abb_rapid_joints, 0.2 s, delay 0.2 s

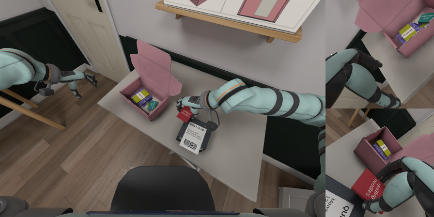R joints 63 65 -53 139 80 -77 57, 398 -96 874, 0 -1 -100, 61 79 0, 47, tips 13 7 104, 18 67 106, 3 67 105. L joints 38 93 -26 115 109 -58 15, 489 327 909, -1 0 -100, -82 58 1, 70, tips 13 3 104, 17 -78 107, 3 -82 105. Torso joints 176. Base. Head 0 47. Camera 179 0 1275, 51 0 -86, 0 -100 0
T_ROB_R: MoveAbsJ [63.4,64.8,-53.1,138.6,80.1,-76.9,57.4], vmax, fine, tool0;
T_ROB_R: g_MoveTo 47.2;
T_ROB_R: Set_thumb [12.5,7.1,104.3];
T_ROB_R: Set_index [17.8,66.5,105.5];
T_ROB_R: Set_middle [3.2,67.2,105.0];
T_ROB_L: MoveAbsJ [37.7,93.1,-25.9,115.1,108.7,-58.2,14.7], vmax, fine, tool0;
T_ROB_L: g_MoveTo 69.7;
T_ROB_L: Set_thumb [12.7,2.6,104.3];
T_ROB_L: Set_index [17.2,-77.6,107.4];
T_ROB_L: Set_middle [3.3,-81.7,104.9];
Set_torso [175.8];
Set_base [0.0,0.0,0.0];
Set_head [0.1,47.0];

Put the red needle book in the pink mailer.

T_ROB_R: MoveAbsJ [72.7,48.8,-61.6,135.6,74.4,-97.8,93.1], vmax, fine, tool0;
T_ROB_R: g_MoveTo 32.3;
T_ROB_R: Set_thumb [12.6,11.2,104.3];
T_ROB_R: Set_index [17.7,64.6,104.8];
T_ROB_R: Set_middle [3.2,66.0,104.9];
T_ROB_L: MoveAbsJ [37.6,93.2,-25.8,115.1,108.8,-58.0,14.6], vmax, fine, tool0;
T_ROB_L: g_MoveTo 69.5;
T_ROB_L: Set_thumb [12.8,2.5,104.4];
T_ROB_L: Set_index [17.9,-81.6,105.4];
T_ROB_L: Set_middle [3.3,-81.8,104.8];
Set_head [0.3,47.0];
